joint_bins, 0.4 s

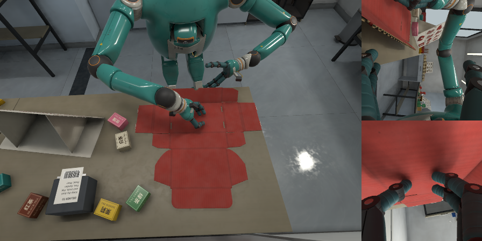R joints 87 49 -61 88 -79 62 59, 542 -8 823, -4 60 -80, -98 11 14, 30, tips 0 -24 145, 12 23 146, -12 23 147. L joints 30 67 -31 131 -43 17 -83, 378 54 893, 25 -97 -7, 2 -7 100, 126, tips 0 75 146, 12 -74 147, -12 -74 147. Torso joints 399. Base. Camera 938 -141 1491, -51 5 -86, 16 99 -4

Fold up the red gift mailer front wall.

132 126 129 122 129 130 130 66 128 128 128 128 128 128 128 128 128 138 130 121 130 126 122 134 255 128 128 128 128 128 128 128 128 128 128 128 128 128
